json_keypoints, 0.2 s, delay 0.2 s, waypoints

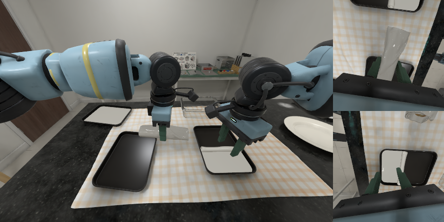R 431 -189 122, 0 -1 -100, 95 31 0, 44. L 482 9 126, 0 0 -100, -99 10 0, 40. Base. Head 0 35. Camera 211 0 405, 82 0 -57, 0 -100 0
{"right": {"points": [430.8, -188.4, 242.3, 400.3, -199.2, 122.4, 461.3, -179.5, 122.2]}, "left": {"points": [482.8, 9.2, 245.8, 452.3, 12.3, 125.9, 512.2, 6.3, 125.7]}, "base": [0.0, 0.0, 0.000], "head": [0.001, 0.612]}

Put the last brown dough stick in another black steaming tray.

{"right": {"points": [431.8, -188.5, 242.7, 400.7, -198.4, 122.8, 461.8, -179.1, 122.5]}, "left": {"points": [482.2, 9.0, 246.2, 453.5, 11.9, 126.2, 511.4, 6.6, 126.3]}, "base": [0.0, -16.5, 0.000], "head": [0.002, 0.612]}
